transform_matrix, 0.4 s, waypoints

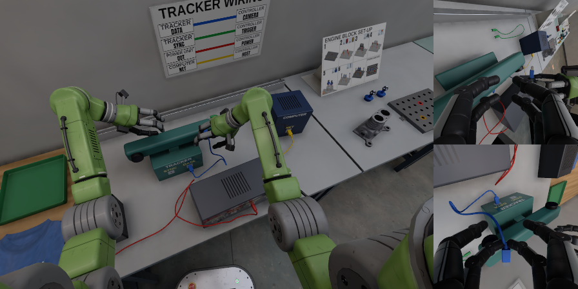R 549 -17 1070, 16 56 -82, -13 83 54, 59, tips 18 -38 147, 18 38 147, -18 9 143, -18 -9 144. L 594 145 1114, 20 -69 -69, -22 -72 66, 20, tips 18 18 146, 18 -18 146, -18 -18 146, -18 18 146. Base. Head -6 55. Camera 109 -7 1674, 57 -6 -82, -11 -99 0
right matrix: -0.979 -0.125 0.161 0.549 -0.015 0.831 0.556 -0.017 -0.203 0.542 -0.815 1.070; gripper: 0.059; thumb: 0.018 -0.038 0.147; index: 0.018 0.038 0.147; middle: -0.018 0.009 0.143; ring: -0.018 -0.009 0.144
left matrix: 0.956 -0.219 0.197 0.594 -0.022 -0.719 -0.694 0.145 0.294 0.659 -0.692 1.114; gripper: 0.020; thumb: 0.018 0.018 0.146; index: 0.018 -0.018 0.146; middle: -0.018 -0.018 0.146; ring: -0.018 0.018 0.146
base: 0.000 0.000 0.000
head: -0.106 0.958

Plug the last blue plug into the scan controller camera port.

right matrix: -0.980 -0.120 0.162 0.548 -0.009 0.828 0.561 -0.017 -0.201 0.548 -0.812 1.071; gripper: 0.060; middle: -0.018 -0.006 0.136; ring: -0.018 0.007 0.136
left matrix: 0.955 -0.220 0.197 0.593 -0.022 -0.719 -0.694 0.146 0.294 0.659 -0.692 1.115
base: -0.115 0.045 0.101
head: -0.112 0.942
